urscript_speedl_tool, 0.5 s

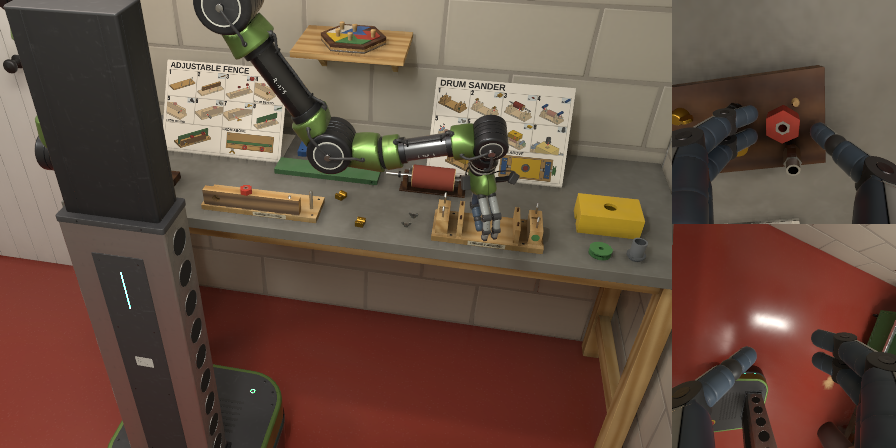R 337 902 1204, 11 93 -34, 13 -35 -93, 50, tips 0 -34 145, 12 33 147, -12 33 147. L -649 1049 1715, 0 100 0, -91 0 42, 48, tips 0 33 145, 12 -32 147, -12 -32 146. Base. Camera 1102, 0 59 81, 100 1 0

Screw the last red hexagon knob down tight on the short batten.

speedl(in_tool([0.000, 0.001, 0.000, 0.00, 0.00, 0.00]), a=5) # right
rq_move(153) # right
set_thumb([0.000, 0.000, 0.000]) # right
set_index([0.000, 0.000, 0.000]) # right
set_middle([0.000, 0.000, 0.000]) # right
speedl(in_tool([0.000, 0.000, 0.012, 0.00, -0.01, -0.03]), a=5) # left
rq_move(158) # left
set_thumb([0.000, 0.000, 0.000]) # left
set_index([0.000, 0.000, 0.000]) # left
set_middle([0.000, 0.000, 0.000]) # left
set_base([0.000, 0.000, 0.000])
